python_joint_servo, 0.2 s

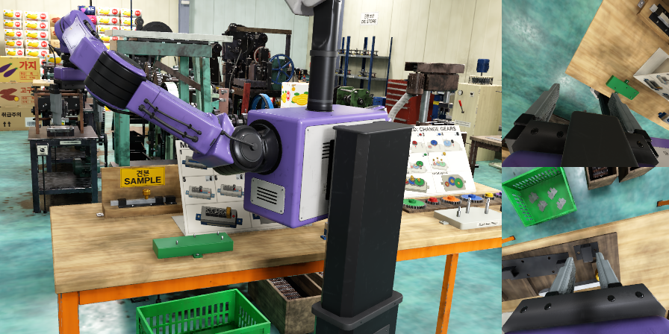R joints 93 65 71 58 -52 -93 -138, 541 -571 64, 0 0 -100, -39 -92 0, 40. L joints 162 59 36 89 -14 -130 64, 460 418 368, 0 0 -100, 0 -100 0, 94. Torso joints 774. Base. Camera -737 962 559, 71 -67 -23, -68 -73 5
right.servo_j([1.631, 1.126, 1.243, 1.004, -0.913, -1.618, -2.408])
right.gripper.move(0.040)
left.servo_j([2.820, 1.037, 0.624, 1.552, -0.240, -2.264, 1.110])
left.gripper.move(0.094)
torso.move(0.774)
base.move(0.000, 0.000, 0.000)

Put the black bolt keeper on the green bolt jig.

right.servo_j([1.626, 1.119, 1.241, 0.994, -0.910, -1.616, -2.410])
